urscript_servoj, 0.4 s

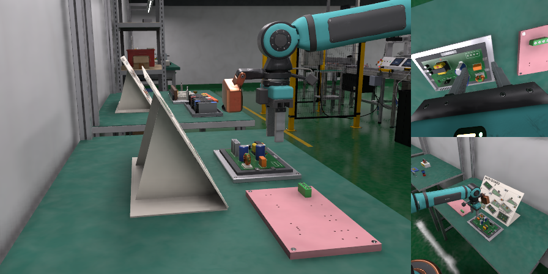R joints 15 6 94 0 80 -9, 692 -171 104, 0 -1 -100, 10 99 -1, 52. Camera 1104 712 321, -25 -94 -22, -96 26 -1
servoj([0.2616, 0.0965, 1.6416, -0.0072, 1.4013, -0.1568])
rq_move(134)

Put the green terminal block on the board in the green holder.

servoj([0.0603, 0.0802, 1.7181, -0.0010, 1.3420, 0.0444])
